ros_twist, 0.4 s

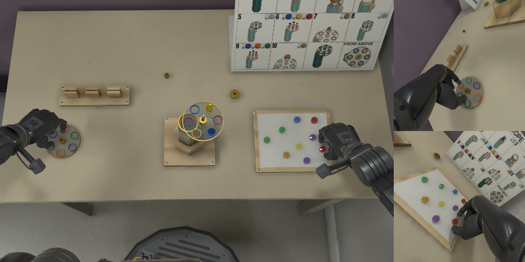R 512 -282 30, 0 0 -100, 88 47 0, 15, tips 15 25 125, 15 68 126, 7 44 75, -10 40 66, -22 39 60. L 352 420 52, 0 1 -100, -94 33 0, 17, tips 14 -24 124, 15 -70 125, 7 -43 74, -10 -41 66, -22 -39 59. Base. Camera 139 -16 1091, 30 7 -95, 25 -97 1

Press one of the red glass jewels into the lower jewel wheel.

right_twist: {linear: {x: 0.000, y: -0.001, z: -0.006}, angular: {x: 0.00, y: 0.00, z: 0.00}}
right_gripper: {position: 0.015}
right_thumb: {thumb_x: 0.000, thumb_y: 0.000, thumb_z: 0.000}
right_index: {index_x: 0.000, index_y: 0.000, index_z: 0.000}
right_middle: {middle_x: 0.000, middle_y: 0.000, middle_z: 0.000}
right_ring: {ring_x: 0.000, ring_y: 0.000, ring_z: 0.000}
right_little: {little_x: 0.000, little_y: 0.000, little_z: 0.000}
left_twist: {linear: {x: 0.000, y: 0.000, z: 0.000}, angular: {x: 0.00, y: 0.00, z: 0.00}}
left_gripper: {position: 0.017}
left_thumb: {thumb_x: 0.000, thumb_y: 0.000, thumb_z: 0.000}
left_index: {index_x: 0.000, index_y: 0.000, index_z: 0.000}
left_middle: {middle_x: 0.000, middle_y: 0.000, middle_z: 0.000}
left_ring: {ring_x: 0.000, ring_y: 0.000, ring_z: 0.000}
left_little: {little_x: 0.000, little_y: 0.000, little_z: 0.000}
cmd_vel: {linear: {x: 0.000, y: 0.000}, angular: {z: 0.000}}
